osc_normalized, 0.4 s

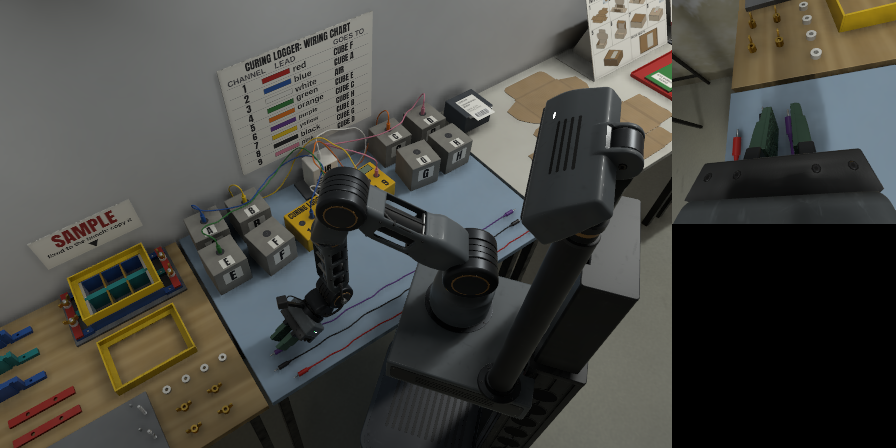R 450 188 52, 52 69 -50, 80 -60 0, 19. Base. Camera 79 667 1242, 24 -57 -78, -94 -34 -4

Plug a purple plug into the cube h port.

[-0.002, -0.002, -0.039, 0.000, 0.000, 0.000, 0.60, 0.000, 0.000, 0.000]
